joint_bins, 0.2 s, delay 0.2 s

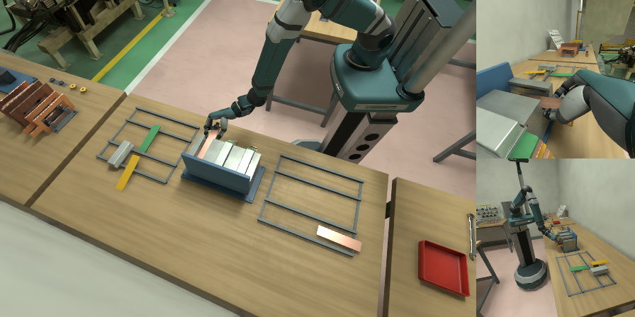R joints -20 54 112 -46 54, 632 242 91, 33 64 -70, 93 -36 11, 13, tips 16 27 124, 17 65 126, 6 45 63. Torso joints 743. Base. Camera 513 772 842, 1 -50 -87, -100 -2 -1

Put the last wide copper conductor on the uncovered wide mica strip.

128 126 124 146 127 0 128 128 128 128 128 128 128 128 128 128 128 128 128
